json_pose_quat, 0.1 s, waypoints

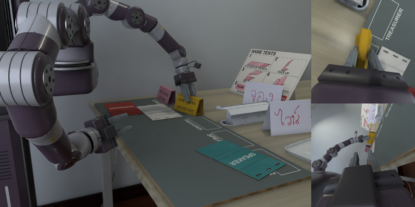R 206 -190 117, 83 56 8, 26 -25 -93, 30. L 599 148 76, 13 -42 -90, -95 -31 0, 33. Base. Camera 29 -977 400, 32 91 -27, 94 -33 0
{"right": {"position": [0.206, -0.190, 0.117], "rotation": [0.575, -0.646, 0.205, -0.458], "gripper": 0.030}, "left": {"position": [0.599, 0.148, 0.076], "rotation": [0.133, 0.790, -0.571, 0.181], "gripper": 0.033}, "base": [0.000, 0.000, 0.000]}

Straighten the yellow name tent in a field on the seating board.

{"right": {"rotation": [0.575, -0.647, 0.206, -0.456]}, "left": {"position": [0.598, 0.148, 0.085], "rotation": [0.132, 0.787, -0.574, 0.183], "gripper": 0.031}, "base": [0.000, 0.000, -0.001]}
